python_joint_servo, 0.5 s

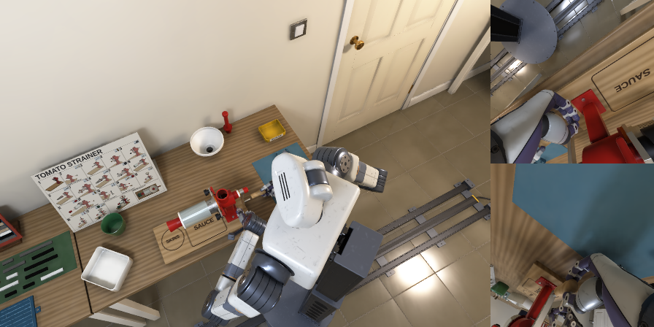R joints -33 29 3 104 85 -51 95, 337 -219 858, 52 86 0, 0 0 -100, 19, tips 15 28 124, 23 63 125, 6 63 125, -10 42 56, -22 42 51. L joints 22 19 -82 112 -2 -74 -121, 372 -70 891, 82 -47 -32, 31 -10 94, 0, tips 16 -43 122, 23 -54 124, 6 -55 124, -10 -40 64, -21 -39 58. Torso joints 840. Base. Camera -38 341 2270, 32 -40 -86, -85 -53 -7
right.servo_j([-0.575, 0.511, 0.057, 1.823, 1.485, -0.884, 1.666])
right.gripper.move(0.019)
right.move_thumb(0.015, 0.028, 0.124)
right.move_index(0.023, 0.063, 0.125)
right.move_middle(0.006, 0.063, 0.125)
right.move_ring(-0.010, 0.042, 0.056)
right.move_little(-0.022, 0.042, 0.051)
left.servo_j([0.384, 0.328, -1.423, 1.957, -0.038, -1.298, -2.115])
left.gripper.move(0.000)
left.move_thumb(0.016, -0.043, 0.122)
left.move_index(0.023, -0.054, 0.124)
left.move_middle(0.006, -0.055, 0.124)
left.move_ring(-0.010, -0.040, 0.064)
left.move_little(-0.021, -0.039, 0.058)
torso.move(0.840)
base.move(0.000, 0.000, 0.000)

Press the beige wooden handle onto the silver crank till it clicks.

right.servo_j([-0.575, 0.512, 0.057, 1.823, 1.487, -0.885, 1.665])
right.gripper.move(0.005)
right.move_thumb(0.017, 0.049, 0.117)
right.move_index(0.022, 0.052, 0.122)
right.move_middle(0.006, 0.052, 0.121)
left.servo_j([0.458, 0.215, -1.432, 1.772, 0.020, -1.265, -2.189])
left.gripper.move(0.009)
left.move_thumb(0.015, -0.035, 0.125)
left.move_index(0.024, -0.059, 0.126)
left.move_middle(0.007, -0.059, 0.126)
left.move_ring(-0.010, -0.040, 0.067)
left.move_little(-0.021, -0.039, 0.060)
base.move(0.000, 0.000, 0.001)
